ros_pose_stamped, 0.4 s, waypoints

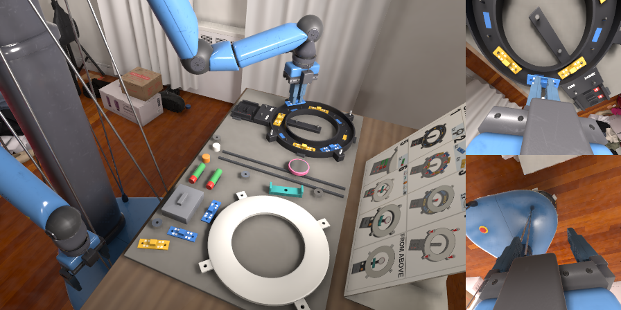R 136 -214 554, 0 0 -100, 0 -100 0, 94. L 444 464 830, 0 0 -100, -69 -72 0, 13. Base. Camera 658 -408 1393, -32 65 -69, 88 47 3
right_pose: {position: {x: 0.1362, y: -0.2136, z: 0.5535}, orientation: {x: -1.000, y: 0.000, z: 0.000, w: 0.000}}
right_gripper: {position: 0.0940}
left_pose: {position: {x: 0.4437, y: 0.4640, z: 0.8298}, orientation: {x: 0.927, y: -0.374, z: 0.000, w: 0.002}}
left_gripper: {position: 0.0127}
base: {forward: 0.0000, left: 0.0000, turn_left: 0.000}

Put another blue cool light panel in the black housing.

right_pose: {position: {x: 0.1362, y: -0.2137, z: 0.5535}, orientation: {x: -1.000, y: 0.000, z: 0.000, w: 0.000}}
left_pose: {position: {x: 0.4436, y: 0.4764, z: 0.8132}, orientation: {x: 0.939, y: -0.344, z: 0.000, w: 0.002}}
left_gripper: {position: 0.0000}
base: {forward: 0.0000, left: 0.0001, turn_left: 0.000}
